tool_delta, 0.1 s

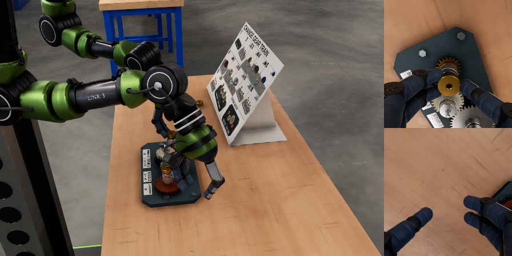R 0 538 615, 0 100 0, -79 0 61, 38, tips 0 -28 145, 12 27 146, -12 27 147. L -76 615 950, 0 100 0, 93 0 -37, 19, tips 0 22 144, 12 -14 147, -12 -14 146. Base. Camera 698, -1 53 85, 100 2 0

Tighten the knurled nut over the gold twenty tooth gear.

R500500500500500500501t500500500i500500500m500500500 L499501499499500502485t500489497i500510496m500510496 B500500500
